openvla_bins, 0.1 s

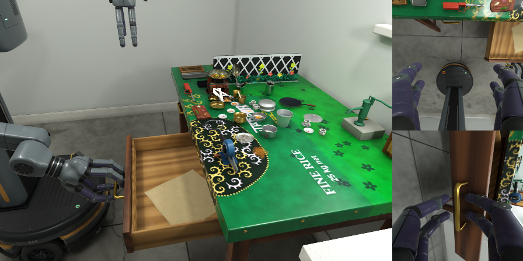R -257 180 852, 81 38 45, 55 -75 -36, 32, tips 22 -26 176, 22 25 176, -22 25 176, -22 -26 176. L -265 -371 1026, 0 84 55, 20 53 -82, 151, tips 22 88 176, 22 -88 176, -22 -88 176, -22 88 176. Camera 1268, 0 -84 -54

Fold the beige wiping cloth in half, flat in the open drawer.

123 125 125 126 128 128 51 128 128 128 128 128 128 128 128 128 128 128 128 128 128 128 128 128 128 255 128 128 128 128 128 128 128 128 128 128 128 128
